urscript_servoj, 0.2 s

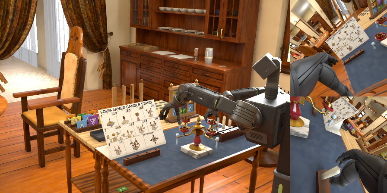R joints 87 61 -98 108 77 -44 13, 531 -203 110, 0 0 -100, 79 61 0, 41, tips 13 13 105, 20 67 106, 5 65 106, -8 34 55, -18 32 50. L joints 52 126 -38 121 115 -58 6, 341 454 333, 0 0 -100, -100 0 0, 81, tips 13 10 103, 18 -89 104, 3 -90 105, -11 -90 102, -24 -88 86. Torso joints 691. Base. Camera -667 1678 918, 67 -69 -28, -71 -70 3
servoj([1.5135, 1.0620, -1.7030, 1.8764, 1.3489, -0.7690, 0.2310]) # right
rq_move(126) # right
set_thumb([0.013, 0.013, 0.105]) # right
set_index([0.020, 0.067, 0.106]) # right
set_middle([0.005, 0.065, 0.106]) # right
set_ring([-0.008, 0.034, 0.055]) # right
set_little([-0.018, 0.032, 0.050]) # right
servoj([0.9034, 2.2074, -0.6670, 2.1046, 2.0008, -1.0076, 0.1098]) # left
rq_move(0) # left
set_thumb([0.013, 0.010, 0.103]) # left
set_index([0.018, -0.089, 0.104]) # left
set_middle([0.003, -0.090, 0.105]) # left
set_ring([-0.011, -0.090, 0.102]) # left
set_little([-0.024, -0.088, 0.086]) # left
set_torso([0.691])
set_base([0.000, 0.000, 0.0000])

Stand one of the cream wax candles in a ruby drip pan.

servoj([1.4856, 1.0575, -1.7114, 1.8720, 1.3172, -0.7426, 0.2436]) # right
rq_move(144) # right
set_thumb([0.013, 0.016, 0.105]) # right
set_index([0.020, 0.062, 0.106]) # right
set_middle([0.005, 0.062, 0.106]) # right
set_base([0.000, 0.000, 0.0001])
